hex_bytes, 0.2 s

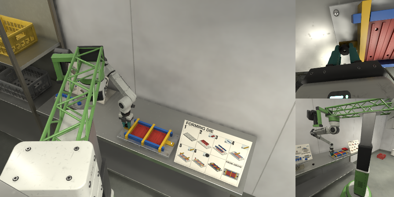R -176 1429 1352, 0 100 0, 92 0 -39, 29. Base. Camera 1475, -1 65 76, 100 1 0

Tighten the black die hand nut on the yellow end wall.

80B7F87F4804801D05FFF800800800
